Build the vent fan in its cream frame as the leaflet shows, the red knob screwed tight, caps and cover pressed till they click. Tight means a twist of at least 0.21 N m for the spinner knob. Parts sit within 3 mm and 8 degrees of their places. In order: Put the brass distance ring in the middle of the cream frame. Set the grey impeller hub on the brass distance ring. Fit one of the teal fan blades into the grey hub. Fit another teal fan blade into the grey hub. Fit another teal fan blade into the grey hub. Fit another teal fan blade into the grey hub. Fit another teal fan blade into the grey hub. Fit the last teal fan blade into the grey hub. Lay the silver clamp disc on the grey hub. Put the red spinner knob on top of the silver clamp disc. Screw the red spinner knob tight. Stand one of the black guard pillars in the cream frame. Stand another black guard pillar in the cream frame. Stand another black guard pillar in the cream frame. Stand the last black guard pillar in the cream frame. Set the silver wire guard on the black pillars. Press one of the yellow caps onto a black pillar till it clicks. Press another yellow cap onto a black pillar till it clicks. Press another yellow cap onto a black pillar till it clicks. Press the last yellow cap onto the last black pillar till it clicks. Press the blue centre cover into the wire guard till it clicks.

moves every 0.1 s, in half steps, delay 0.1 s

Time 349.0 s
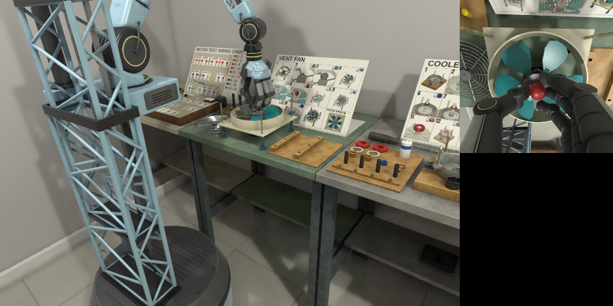C527 R521599551500600500563500422025t500477675i530513675m500526678r470512675e461433568

R498500499497606501500
R498502499498604499500t500511496i500501500m500486496r500501500e479532562
R498502499498602499500t500511496i500501500m500487496r500501500
R497502498500600500500t500510496i500501500r500502500
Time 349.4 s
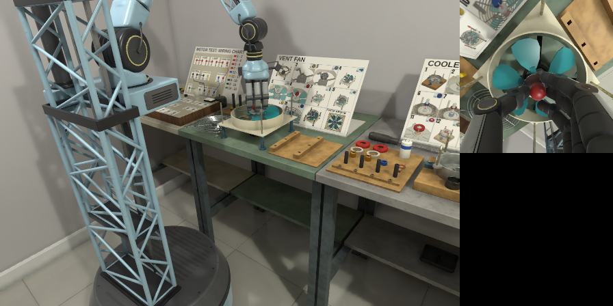C527 R521599551500600500494500400025t500477676i530515676m500526679r470513676e457438580

R497502498500600500500
R496502500500600500500
R495502502500598500500t500513495i500499500m500487496r500499500e481540554
R495502502499598502500t500515495m500486496r500498500
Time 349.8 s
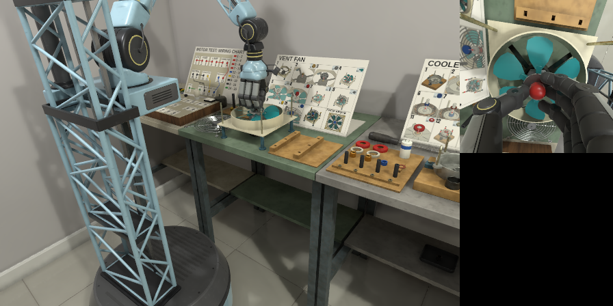C527 R522599551501600500431500427025t500476675i530515676m500526679r470515676e454445590

R495502502499596502500t500516494i500498499r500497499
R495502502500586500500i500498499m500485495
R495502502500572500500
R494500503500550500500
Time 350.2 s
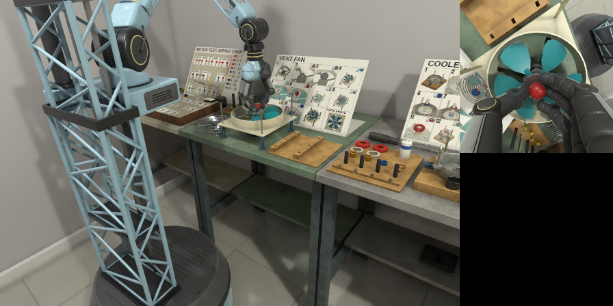C527 R522599551501600500402501482025t500476675i530514675m500525678r470512675e451452599

Rt500515495m500486496
hold
R494502503
Rt500514495m500487496
Rt500507498m500494498
Rt500499500m500500501
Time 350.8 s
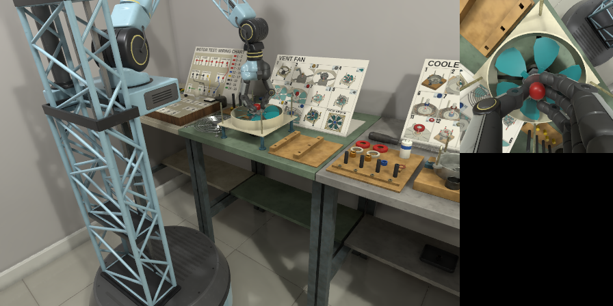C527 R522599551501600500400501497025t500476676i530513675m500525678r470512675e450454602

Ri500501500m500501500r500501500
hold
R496502503502492501500t500500499i500502500m500501499r500502500
R496500503502482501500i500503500m500502500r500503500
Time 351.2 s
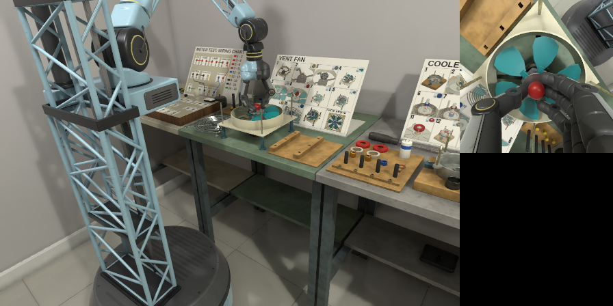C527 R521600551501600500400501497029t500473676i530514675m500526679r470513675e450454602

R497500501499462502500t500496500i500507501m500505500r500507501e503490490
R498500499499440502500t500493500i500513502m500507500r500514502
R500500500500422500500t500492500i500512503m500505500r500513503e510474469
R501500498503412499500t500495500i500509502m500501500r500510502
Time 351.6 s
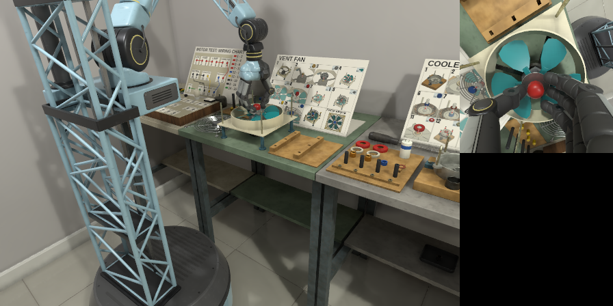C527 R521600551500600500406500465040t500468676i530524676m500531678r470523676e451452599

R498500499500406500500t500499500i500505501
R500498500500404500500t500502500r500503500
R500498500502404501500t500502500e516468456
R501498498502404501500
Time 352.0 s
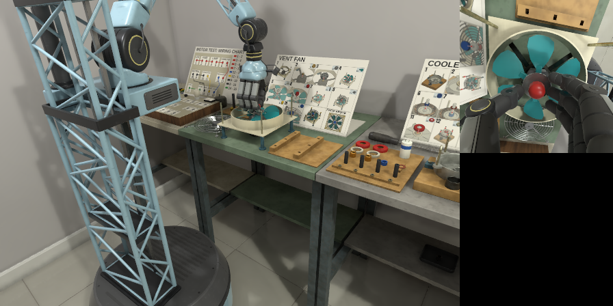C527 R521600551500600500448500415042t500466676i530530678m500532678r470530678e454445590

R501500498500402500500i500501500
R500500500500400500500
R498498499502396501500
R500498500502396501500
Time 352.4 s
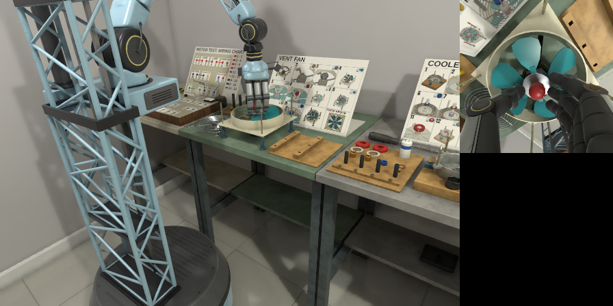C527 R521600551500600500516500401041t500467676i530531678m500531678r470531678e457438580

R501498498502396501500
R501500498500396500500e517480452
R501498498502394501500
R500500500502392501500
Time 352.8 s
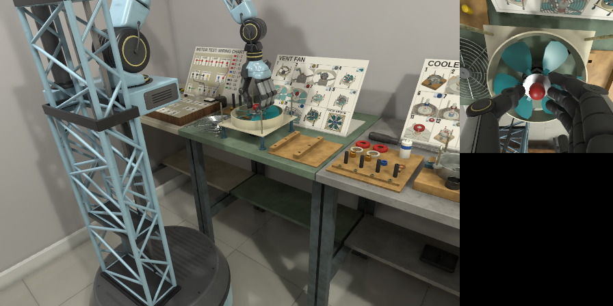C527 R521600551500600500579500439041t500467676i530531678m500531678r470531678e461433568

R503498499502388501500
R501500498500390500500
R500498500500408500500
R500500500502432501500e508494473
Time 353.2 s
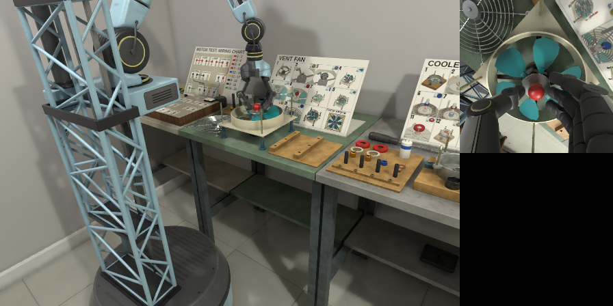C527 R522599550500600499599500512041t500467676i530531678m500531678r470531678e465430558

R500498500502464501500
hold
R500500500500498500500
R500500500500500500500
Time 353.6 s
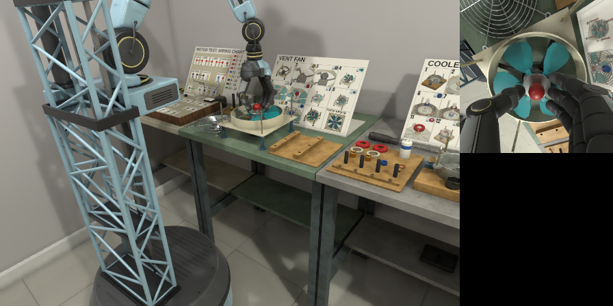C527 R521599551500600500594500534041t500467676i530531678m500531678r470531678e466429554

Rt500502500i500499500m500497500r500499500
R500500500t500505500i500495500m500494500r500496500
Rt500509500i500492500m500491500r500492500
Rt500505500i500490500m500494499r500490500
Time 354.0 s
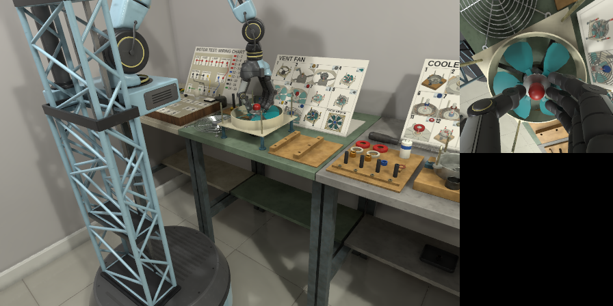C527 R522599551500600500594500534034t500470676i530528678m500527678r470528678e466429554

Rt500505500i500495500m500494499r500496500
Rt500500499i500496500m500499499r500496500
Rt500509497i500497499m500494498r500498499
Rt500519493i500493497m500489496r500493497
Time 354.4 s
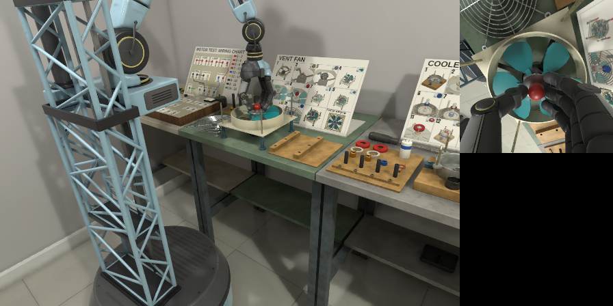C527 R522599551500600500594500534029t500473676i530521678m500525678r470521678e466429554

R500498500500502500500t500526489i500489496m500485495r500489496
R502498501500510500500t500524490m500484495r500491497
R504498500500522500500m500482494
R504498500500544500500t500522491m500481494
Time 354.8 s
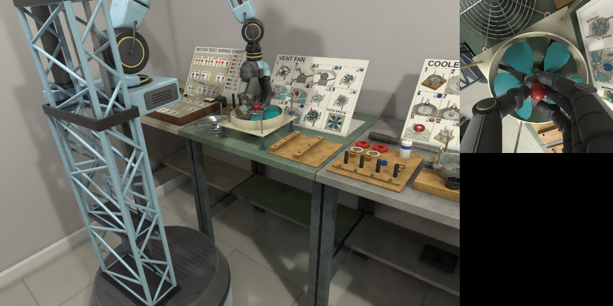C527 R521600550500600500595500530025t500477675i530511674m500526678r470511674e466429554

R504498500498564499500t500521492m500481495r500499500
R503498502498586499500t500520492m500482495
R503500502498602499500t500518493i500501501m500483495r500501501
R503500499500612500500t500517494i500502501r500502501
